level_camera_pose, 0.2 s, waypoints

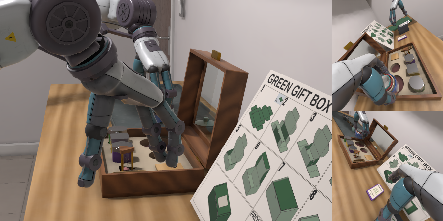R -52 259 671, 0 100 0, 74 1 67, 119, tips 21 -14 152, 30 130 154, 6 130 155. L -34 301 1203, 0 100 -2, -53 2 85, 59, tips 21 -16 153, 30 -96 155, 6 -95 154. Base. Camera 423, 0 26 97, 100 -1 0
R487565418500600500574501567119t500500500i500500500m500500500 L492575551500600498447502585059t500500500i500500500m500500500 B500500500

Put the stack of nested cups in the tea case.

R487565418500600500574500567119 L494576540500600498451502587045t501485499i500509499m500505499
